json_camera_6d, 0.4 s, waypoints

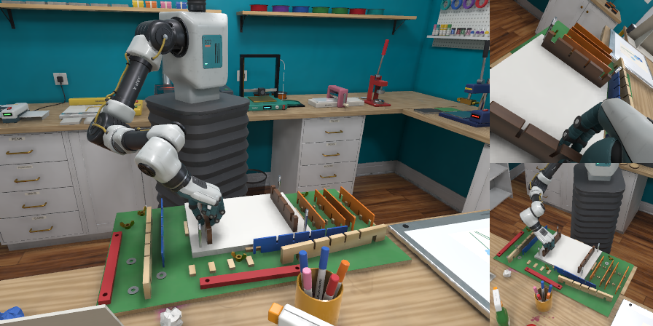R -98 147 821, 1 90 44, 98 -10 19, 7, tips 15 34 125, 24 55 126, 6 56 125, -10 43 56, -22 42 51. Base. Camera 522, 2 -92 -39
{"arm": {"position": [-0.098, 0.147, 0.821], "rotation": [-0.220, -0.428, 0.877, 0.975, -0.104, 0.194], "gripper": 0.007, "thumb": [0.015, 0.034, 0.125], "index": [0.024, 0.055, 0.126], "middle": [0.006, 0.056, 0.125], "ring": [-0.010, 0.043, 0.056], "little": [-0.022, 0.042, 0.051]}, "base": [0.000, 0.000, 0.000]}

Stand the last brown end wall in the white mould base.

{"arm": {"position": [-0.099, 0.148, 0.821], "rotation": [-0.221, -0.429, 0.876, 0.975, -0.104, 0.195], "gripper": 0.025, "thumb": [0.015, 0.023, 0.125], "index": [0.025, 0.070, 0.126], "middle": [0.006, 0.069, 0.125], "ring": [-0.010, 0.041, 0.060], "little": [-0.021, 0.040, 0.053]}, "base": [0.001, 0.001, 0.000]}
